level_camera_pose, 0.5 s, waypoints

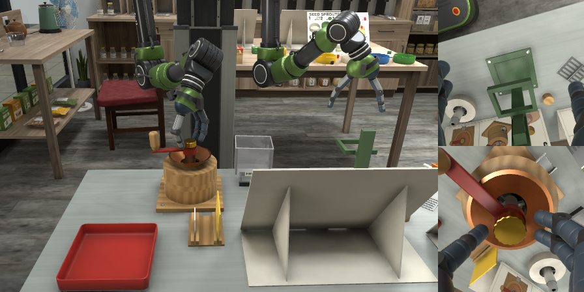R -75 435 959, 0 100 1, 61 -1 79, 50, tips 0 -34 146, 12 34 147, -12 34 147. L 423 366 1081, 0 100 0, 95 0 -30, 126, tips 0 75 145, 12 -74 147, -12 -74 147. Base. Camera 1356, 1 43 90, 100 -1 0
R481609490500600501561499579050t500500500i500500500m500500500 L606592520500600500595500470126t500500500i500500500m500500500 B500500500

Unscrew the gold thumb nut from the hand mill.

R481610490500600501561499579041t500505500i500495500m500495500
